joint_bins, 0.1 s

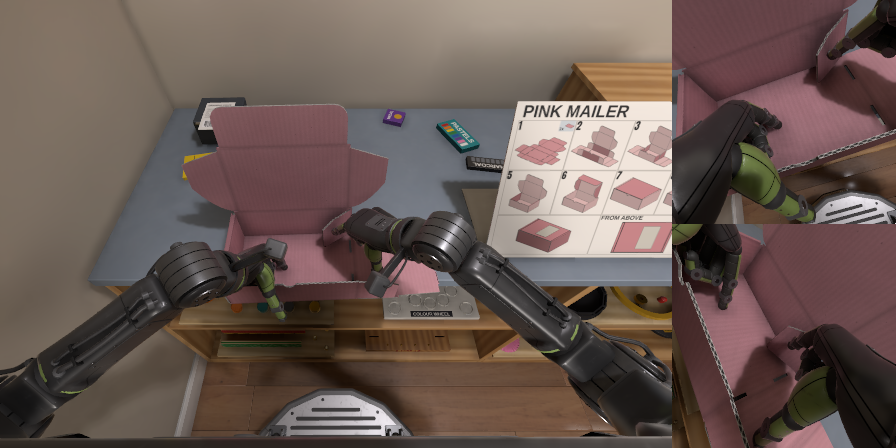R joints 23 31 -44 123 30 -68 15, 411 -40 44, 12 11 -99, 73 67 17, 73, tips 15 -13 123, 16 107 123, 6 44 74, -10 41 66, -21 39 59. L joints 15 39 -41 133 27 -85 72, 345 100 27, -16 -37 -91, -97 -10 21, 70, tips 15 13 123, 16 -101 125, 6 -44 75, -10 -40 66, -21 -39 60. Torso joints 352. Base. Head 0 54. Camera 92 0 571, 59 0 -81, 0 -100 0

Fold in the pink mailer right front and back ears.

132 137 131 129 144 125 121 194 128 128 128 128 128 128 128 128 128 128 128 128 128 128 128 128 128 128 128 128 128 128 145 128 128 128 128 128 128 128 128 128 128 128 128 128 128 128 128 128 128 128 128 128
